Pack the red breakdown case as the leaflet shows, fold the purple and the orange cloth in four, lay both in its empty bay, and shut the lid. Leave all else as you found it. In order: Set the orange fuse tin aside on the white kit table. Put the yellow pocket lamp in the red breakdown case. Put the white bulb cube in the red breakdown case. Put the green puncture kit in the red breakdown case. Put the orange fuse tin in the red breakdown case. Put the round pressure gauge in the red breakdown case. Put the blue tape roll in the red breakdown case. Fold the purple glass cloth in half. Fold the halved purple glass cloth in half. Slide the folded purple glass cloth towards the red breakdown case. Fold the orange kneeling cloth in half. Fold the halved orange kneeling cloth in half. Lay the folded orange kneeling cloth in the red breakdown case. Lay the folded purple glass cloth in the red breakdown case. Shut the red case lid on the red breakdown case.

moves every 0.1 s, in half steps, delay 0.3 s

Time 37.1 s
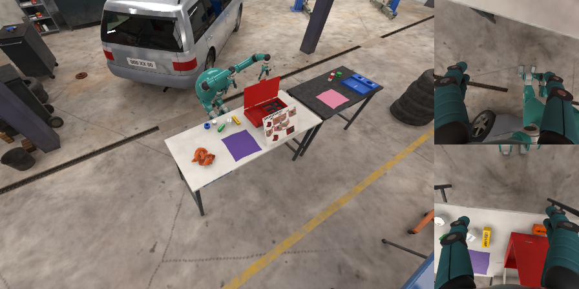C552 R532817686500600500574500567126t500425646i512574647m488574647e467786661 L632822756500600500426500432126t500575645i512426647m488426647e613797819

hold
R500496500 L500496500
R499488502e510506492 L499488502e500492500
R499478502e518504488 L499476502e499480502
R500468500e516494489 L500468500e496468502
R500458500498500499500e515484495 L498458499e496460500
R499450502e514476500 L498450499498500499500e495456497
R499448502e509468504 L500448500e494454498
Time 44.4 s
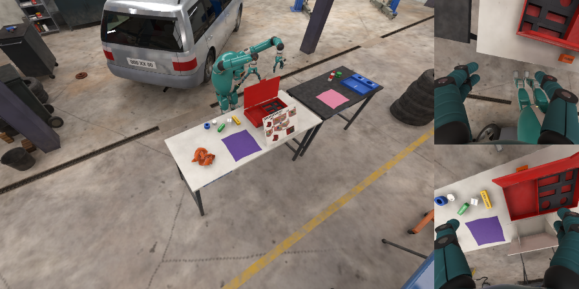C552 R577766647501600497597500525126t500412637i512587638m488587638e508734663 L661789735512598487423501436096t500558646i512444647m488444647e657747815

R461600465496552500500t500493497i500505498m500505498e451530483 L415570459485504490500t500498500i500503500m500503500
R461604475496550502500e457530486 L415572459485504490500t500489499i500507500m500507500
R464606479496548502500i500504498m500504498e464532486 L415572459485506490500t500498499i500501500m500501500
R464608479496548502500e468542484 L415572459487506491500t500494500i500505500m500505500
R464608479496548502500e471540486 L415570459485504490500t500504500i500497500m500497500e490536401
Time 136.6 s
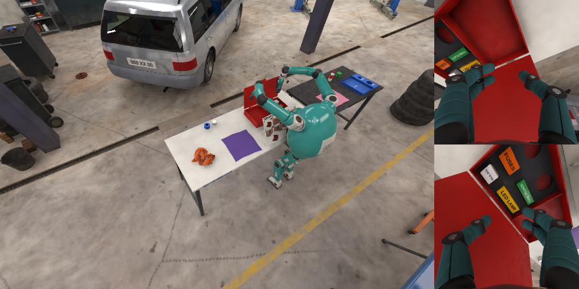C552 R653812676486599501496500400052t500465645i512534646m488534646e736757665 L590812635501596527400500504041t500530646i512472646m488472646e586740547

B500522499
B500524500
B500526500
B500527500
B500528500
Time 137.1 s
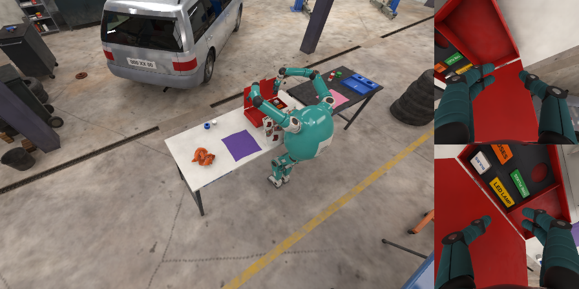C552 R644812671486599501496500400052t500465645i512534646m488534646e727757659 L581812630501596527400500504041t500530646i512472646m488472646e577740542

B500529500
B500531500
B500533499
B500534499
B500535500
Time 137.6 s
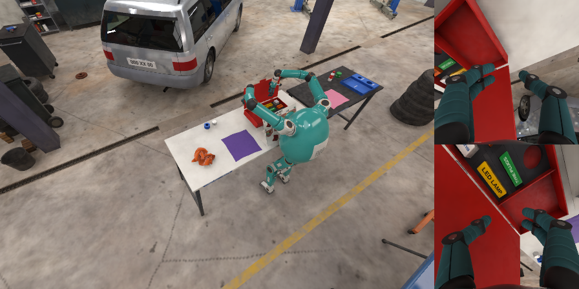C552 R631812662486599501496500400052t500465645i512534646m488534646e715757651 L568812621501596527400500504041t500530646i512472646m488472646e564740534

B500536500
B500537500
B500538500
B500538500
B500539499
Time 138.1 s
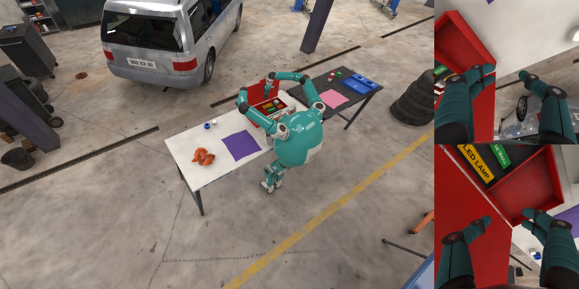C552 R616812652486599501496500400052t500465645i512534646m488534646e699757641 L553812611501596527400500504041t500530646i512472646m488472646e549740524

B500540499
B500540499
B500540500
B500541500
B500541500
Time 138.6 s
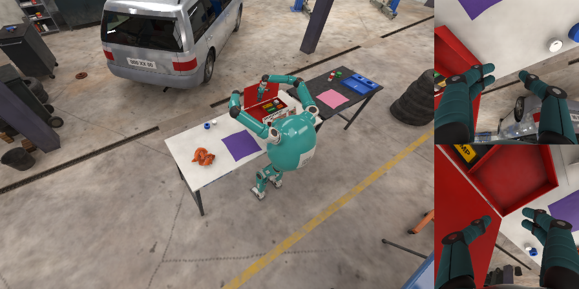C552 R598812641486599501496500400052t500465645i512534646m488534646e682757629 L535812600501596527400500504041t500530646i512472646m488472646e531740513

B499541499
B499541499
B500541500
B500540500
R499500502 B500540500
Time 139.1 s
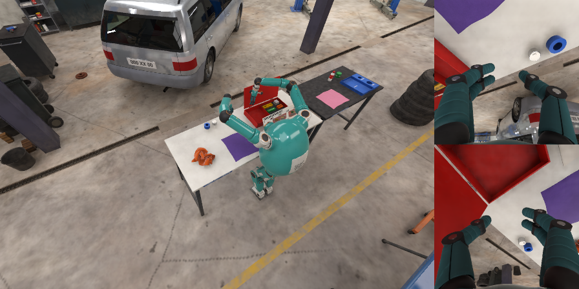C552 R580812629486599501496500400052t500465645i512534646m488534646e663757617 L516812588501596527400500505041t500530646i512472646m488472646e513740501

B500540499
B500539500
B500538500
B500538500
B500537499
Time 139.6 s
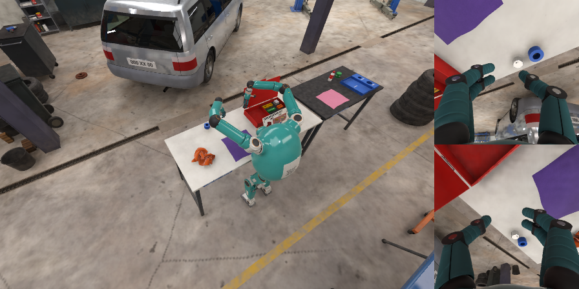C552 R561812617487599501495500400052t500465645i512534646m488534646e645757605 L498812576501596527400500505041t500530646i512472646m488472646e494740489

B500536499
B500535500
B500534500
B500532500
B500531500
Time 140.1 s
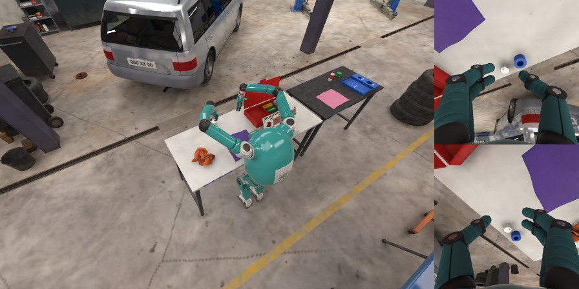C552 R545812606487599501495500400052t500465645i512534646m488534646e628757594 L481812566501596527400500505041t500530646i512472646m488472646e477740478

B500530500
B500528499
B500526499
B500525500
B500524500
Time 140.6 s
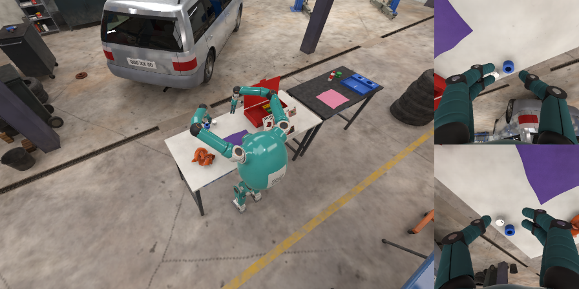C552 R530812597487599501495500400052t500465645i512534646m488534646e613757585 L467812556501596527400500505041t500530646i512472646m488472646e462740469

B500523500
B500520500
B500518500
B500516500
B500515500
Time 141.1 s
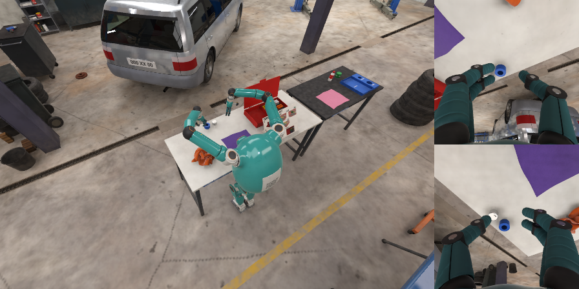C552 R519812590487599501495500400052t500465645i512534646m488534646e602757578 L456812550502596527400500505041t500530646i512472646m488472646e451740462

B500513500
B500511499
B500509499
B500507500
B500504500
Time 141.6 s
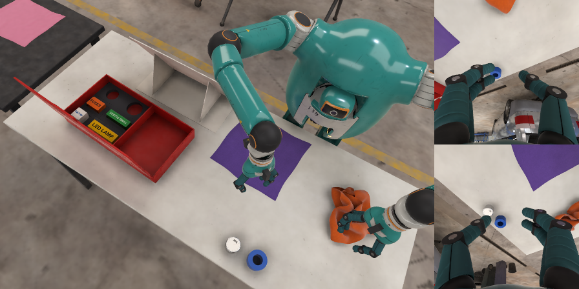C562 R542695321505599488591500542052t500465645i512534646m488534646e515641400 L607695284475596489542500409041t500530646i512472646m488472646e688624319

B500502500
hold
hold
hold
hold
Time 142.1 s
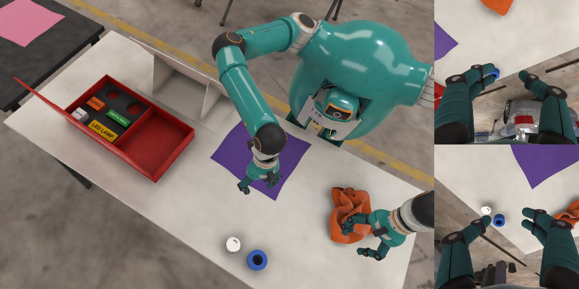C562 R544695320505599488591500542052t500465645i512534646m488534646e518641399 L609695282475596489541500409041t500530646i512472646m488472646e691624318

R500498500 L500502500
R500496500 L500510500e504516491
R500496500e492506498 L499520498502500499500e505534481
R500498500e486512496 L501528497e507544475
R500494500e484514496 L499528498502500499500e511548475
Re483520494 L500532500e512556472
Re484524493 L501532502e513564474
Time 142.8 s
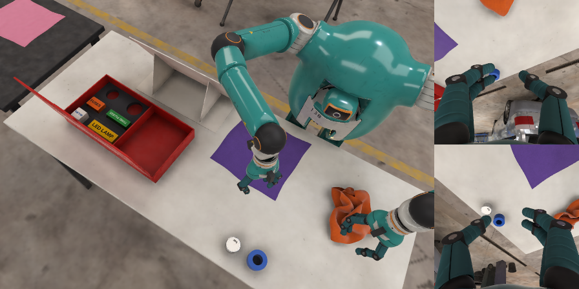C562 R544695320506599488591500542052t500465645i512534646m488534646e518641399 L609698282475596489541501409041t500530646i512472646m488472646e691627316

Re486526492 L500532500e514566476
Re488532491 L502536499e511572475
R500498500e490532490 L502538499e510572478
R502496499e495526491 L500534500e508568482
Re496534489 L501536502e505574481
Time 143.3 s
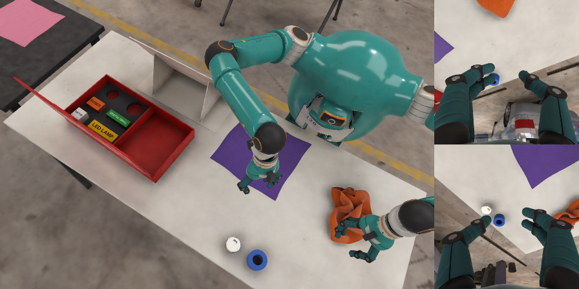C562 R544695320506599488591500542052t500465645i512534646m488534646e513647397 L609707282476597490541501409041t500530646i512472646m488472646e694643308

R500498500e497534490 L500530500498500501500e506572483
Re500528491 L500528500e504564486
R500500500e501524493 L500528500e502558487
R500504500e501520493 L501524502e500552488
Re501514495 L500516500e500542491
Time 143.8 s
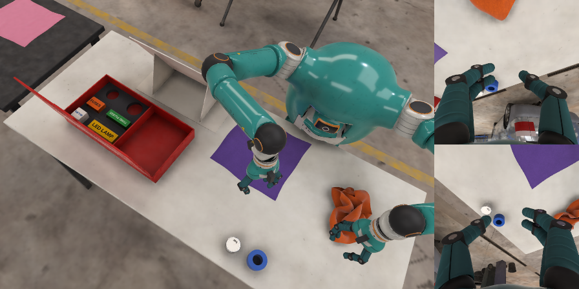C562 R544695320506599488591500542052t500465645i512534646m488534646e511656394 L609717282476596490541501409041t500530646i512472646m488472646e696663303

L500512500500500500500e501534493
Le499528494
hold
L500502500500500500500
hold
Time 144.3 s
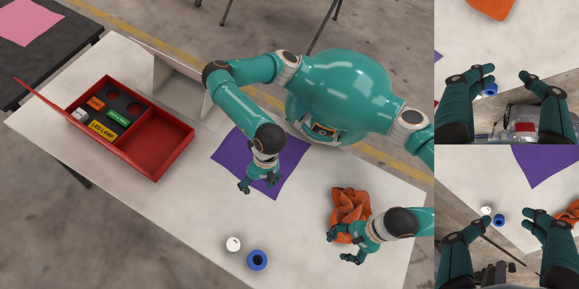C562 R544695320505599488591500542052t500465645i512534646m488534646e512661392 L609723282475596489541500409041t500530646i512472646m488472646e697676300

hold
R498506497t500499500i500501500m500501500
R491520480t500490500i500510500m500510500
R483536459t500484500i500516500m500516500 L500502500
R477554435
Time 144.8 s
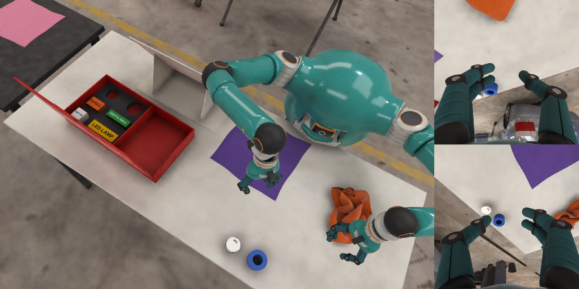C562 R544695320506599488591500542052t500465645i512534646m488534646e512661392 L609722282475596489541500409041t500530646i512472646m488472646e696677300

R470566418t500492500e526532448
R467574413e535532443
R467574413
R468574415
R471568420
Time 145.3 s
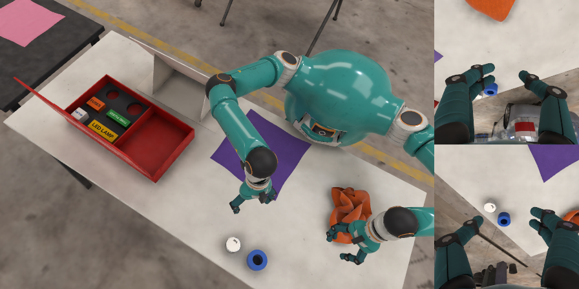C562 R539706307506599488591500542082t500450645i512549646m488549646e516667384 L609723282475596489541500409041t500530646i512472646m488472646e696677300

R479560447
R492550477
R496530493
R499514498
R501504497
